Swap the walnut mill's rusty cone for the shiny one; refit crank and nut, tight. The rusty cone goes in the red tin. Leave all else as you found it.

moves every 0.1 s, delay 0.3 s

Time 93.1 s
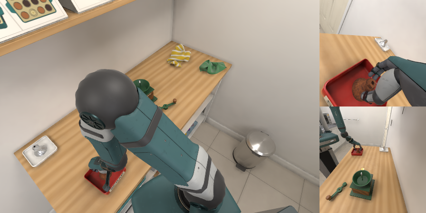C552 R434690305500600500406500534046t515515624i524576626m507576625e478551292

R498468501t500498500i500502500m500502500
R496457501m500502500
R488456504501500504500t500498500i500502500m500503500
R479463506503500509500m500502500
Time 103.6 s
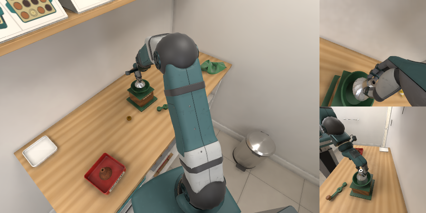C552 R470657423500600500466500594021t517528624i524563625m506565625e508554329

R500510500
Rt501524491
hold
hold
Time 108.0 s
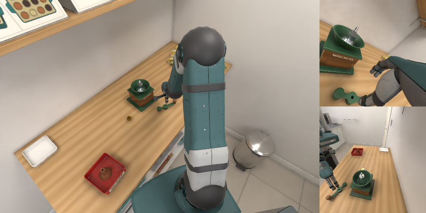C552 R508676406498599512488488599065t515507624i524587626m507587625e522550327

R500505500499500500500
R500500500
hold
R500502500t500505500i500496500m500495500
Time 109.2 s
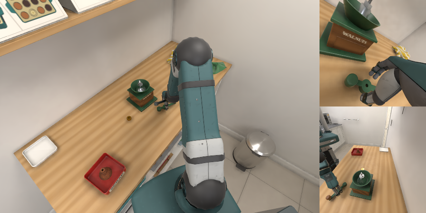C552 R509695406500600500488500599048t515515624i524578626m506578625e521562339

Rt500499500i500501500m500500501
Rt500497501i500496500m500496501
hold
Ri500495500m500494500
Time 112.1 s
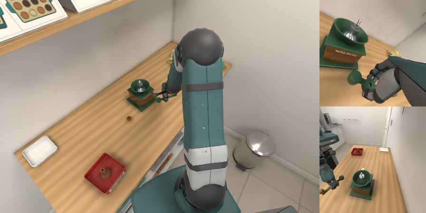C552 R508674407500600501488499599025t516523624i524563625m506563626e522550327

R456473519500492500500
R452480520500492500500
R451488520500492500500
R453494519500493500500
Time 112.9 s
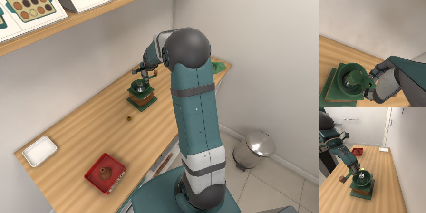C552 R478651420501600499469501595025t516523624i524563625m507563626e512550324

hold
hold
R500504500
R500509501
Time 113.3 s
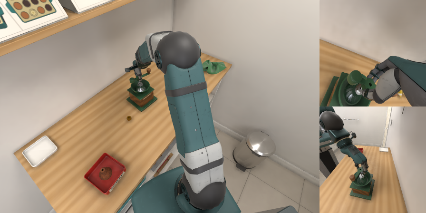C552 R470651423500600500466500594025t516523624i524563625m507563626e509553326

R500511501
R500510501
R500508500
R501507500
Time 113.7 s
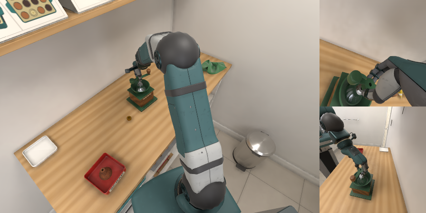C552 R470653423500600500466500594025t516523624i524563625m507563626e509553327

R501508500
R501508500
hold
hold
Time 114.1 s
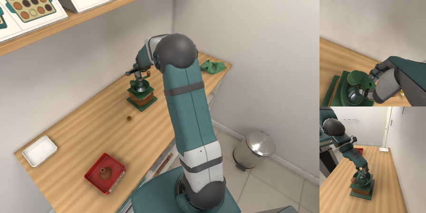C552 R470657423500600500466500594025t516523624i524563625m507563626e508555329

R500499500
hold
Rt501528491i498485495m499486494
R500499500501497498500t501525493i498487496m499488495
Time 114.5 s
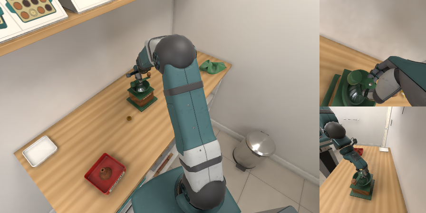C552 R470659423500600500466500594025t516523624i524563625m507563626e508556330

R500499499501494496500t501522494i498489496m499489495
R500499499501495496500t501520495m499490496
R500499500t501519495i498490496m499489495
R500499500t500518496i498491497
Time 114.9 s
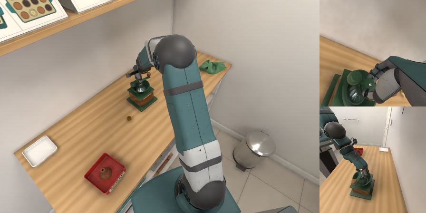C552 R470659424501600501464500593025t516523624i525563625m507563626e508556330

Rm500490496
Rt500517496m500491496
R500502500
R500505500
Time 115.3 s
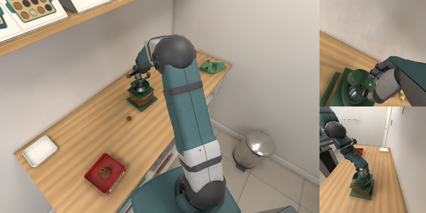C552 R470659423504600502460500592026t516523624i524563625m506563626e508556330

R500507500
R500507499
R501504499t501517496
Ri498492498
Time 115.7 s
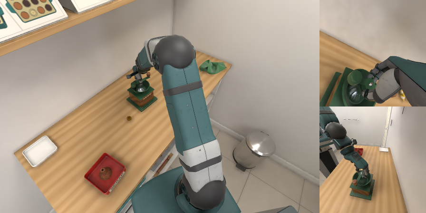C552 R470660424504600502460500592026t515522624i524563625m506563626e507556330

R501501500500500500500
hold
Rt500512498i499494498m500493498
Rt500504499i500498499m500498499
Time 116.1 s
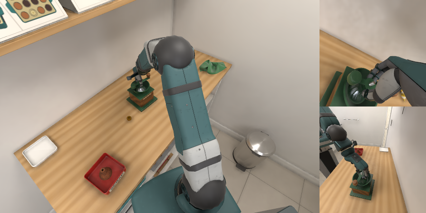C552 R470662423504600502460500592026t515523624i524563625m506563626e507557331

R500500500t500499500i500501500m500501500
R500499500t500497500i500503500m500503500
R500497500t500495500i500505500m500505500
R501489500500501501500t500487500i500517500m500518499
R500480499499503502500t500496500i499509500m500510499
R498471494500503503500t500495500i499510500m500510500
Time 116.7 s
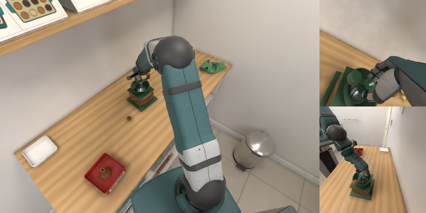C552 R470662423504600502460500592031t516520624i525566625m506566626e507557331

R495467486501502504500t500499500m500505500
R490477471507499505500t500496500i500506500m500506500
R485492459512496506500i500505500m500504500
R483504455516494507500t500497500i500504500m500504500
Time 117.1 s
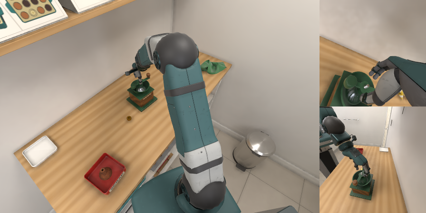C552 R469653422501600502463499593052t515512625i524579625m506580625e508554327

R483509457517494508500t500497500i500503500
R484517458516494508500i500502500m500502500
R483524457514493507500
R483532459505493503500
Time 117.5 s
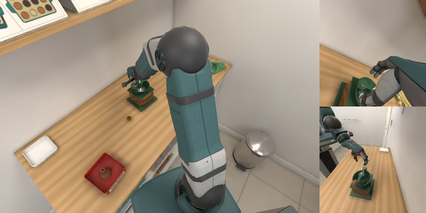C552 R463650407491598519459479589062t515509625i524585625m506585625e510545316

R483538465495494498500
R486541474488495493500
R489542483484496490500
R492543492483498490500
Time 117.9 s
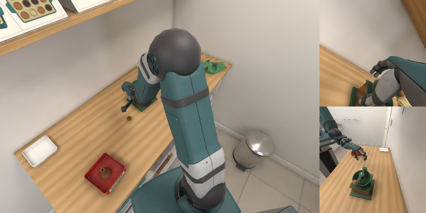C552 R457660391482593531453464581065t515507625i524587625m506587625e506545314

R495544497484499490500
R497538500488499492500
R499529500493500495500
R500516500497500498500
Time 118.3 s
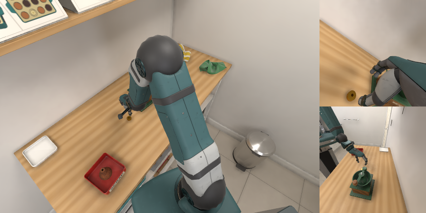C552 R453678384494599510446488584065t515507625i524587625m506587625e499551320

hold
hold
hold
Rt500499500i500501500m500499500
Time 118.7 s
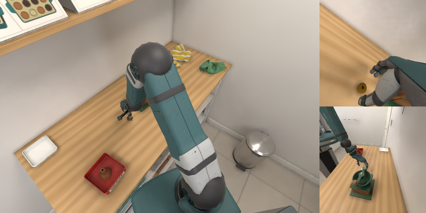C552 R453688384500600500445500584065t515507625i524587625m506587625e495558326

Rt500495500i498506501m499489498
Rt500489500i495513500m499467480
Rt500484499i494515499m500461461
Rt500486498i494512497m501473459
hold
Rm501497490
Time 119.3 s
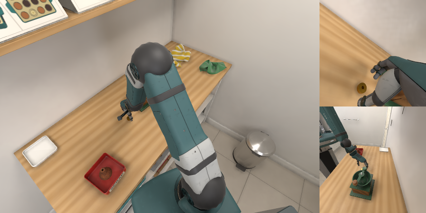C552 R453688384500600501445500584066t515502625i522594626m505571620e495558326

Rm500499494
Rm500500495
hold
hold
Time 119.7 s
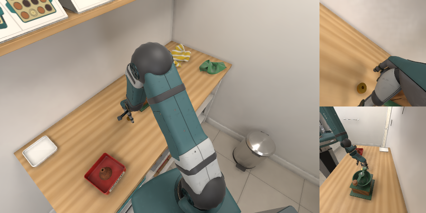C552 R453688384500600501445500584070t515488623i516602625m506544580e495558326

R500507500t500508502i499496501
R500514499t500517501i499488500
R500518499t500516501
R500517500t500511500i500493499
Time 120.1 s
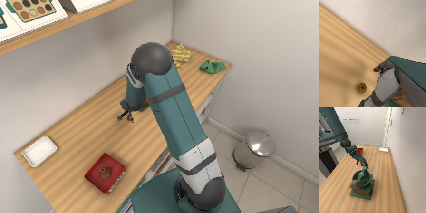C552 R453688384500600501445499584070t515488623i516602625m506544574e495558326

R500515500t499512500i500491500
R500512500t500513500i500488500
R500507500t500512500i500489500
Rt500499500i500500499
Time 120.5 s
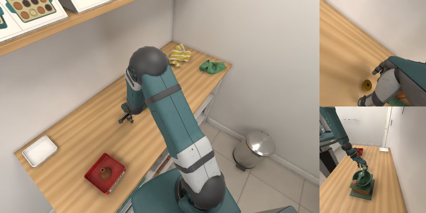C552 R453695384500600500445500584045t515506624i515589625m506544574e493563329

Rt500504499i500496499m500500499
Rt500502500i500495500m499500500
Ri500495500m499500500
Rt500504500i500496500m500500501
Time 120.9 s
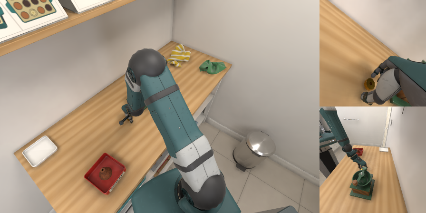C552 R453698384500600500445500584031t515515625i515579625m506544574e492565331

Rt500504500i500495500
Rt500504500
Rt500504500i500496500
Rt500504500i500496500
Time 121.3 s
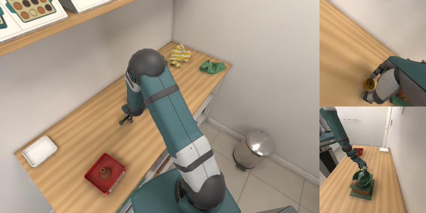C552 R453698384500600500445500584023t515520624i515573625m506543574e492565331

Rt500504500i500496500
Rt500504500i500496500
Rt500504500i500495500
Rt500502500i499500500
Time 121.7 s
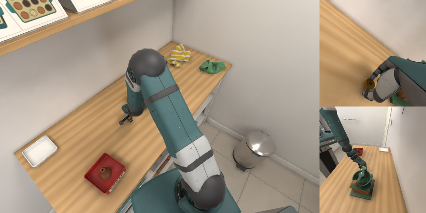C552 R453698384500600500445500584016t515525624i515568625m506543575e492565331

Rt500504499i500496499m500500499
Rt501509497i502491497m500500497
Rt501513496i502487496
Rm500500497
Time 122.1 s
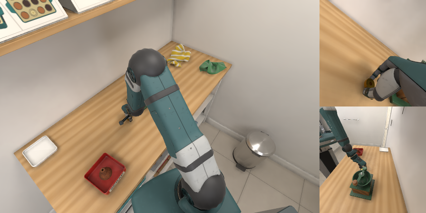C552 R453698384500600501445500584013t515527625i515567626m506543575e492565331

R500500500m500500497
Rm500500497
Ri502488497m500500497
hold
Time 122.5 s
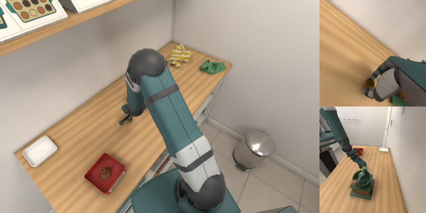C552 R453698384500600500445500584011t515528624i515565625m506544571e492565331

Rm500500497
hold
R500498500m500500497
R500490500
R500480500m500501498
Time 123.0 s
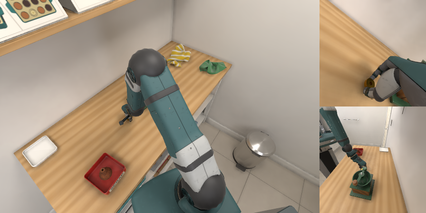C552 R453698384500600501445500584011t515528624i515565625m506544567e492565331

R500466500
R500454500
R501447502499501500500
R503447506
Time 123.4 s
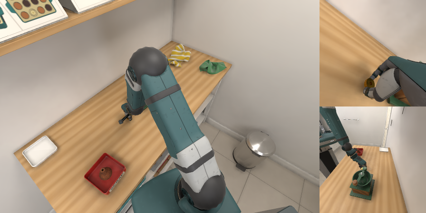C552 R453694384500600501445499584011t515528624i515565625m506544564e493562329

R507449515500503500500
R510453524500504500500
R514459532500506500500
R517465538500507500500
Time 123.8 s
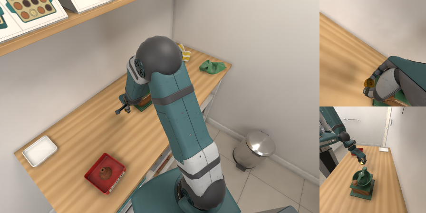C552 R453674385500600500446500584012t515528624i515565625m506545564e500550319

R519473544500507500500
R520480547500507500500
R522489548500507500500
R521495546500507500500
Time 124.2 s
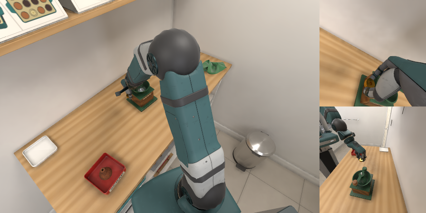C552 R458659394500600500452499588012t515528624i515565625m506545564e506545315

R518499538500505500500
R513500528500504500500
R508500515501502500500
hold
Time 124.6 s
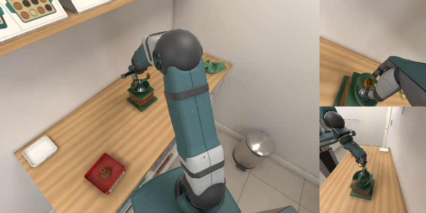C552 R466651415500600500462500593012t515528624i515565625m506545564e509550322

hold
hold
R501502501
R501505501
